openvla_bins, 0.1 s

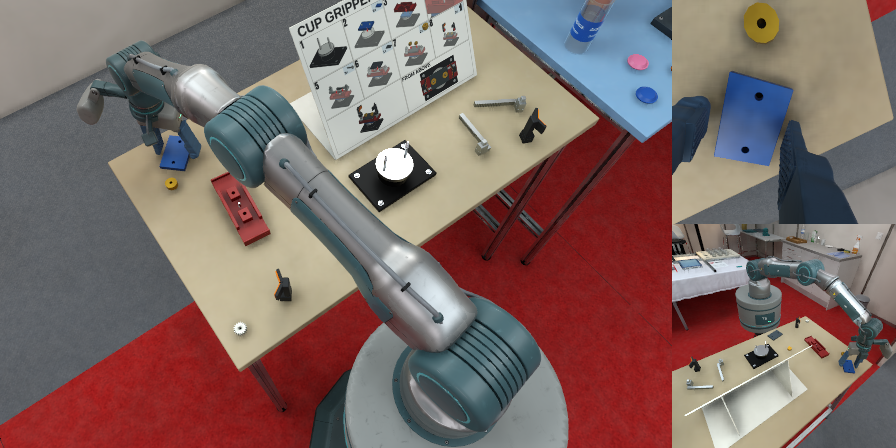R -384 -171 1167, -11 43 90, -99 -16 -4, 66. Base. Camera 991, 0 -45 -89

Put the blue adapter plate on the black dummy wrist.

128 129 130 128 128 128 187 128 128 128
